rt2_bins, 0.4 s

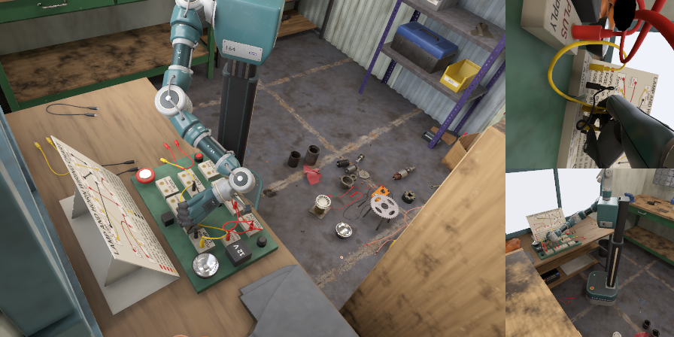R 592 -36 837, -12 -81 -58, 99 -16 1, 0, tips 14 36 104, 19 56 107, 6 45 63, -10 43 56, -22 42 51. Base. Camera 1211 182 1791, -67 -3 -74, -19 97 14

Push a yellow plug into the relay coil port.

0 128 128 126 128 128 128 255 128 128 128 128 128 128 128 128 128 128 128 128 128 128 128 128 128 128
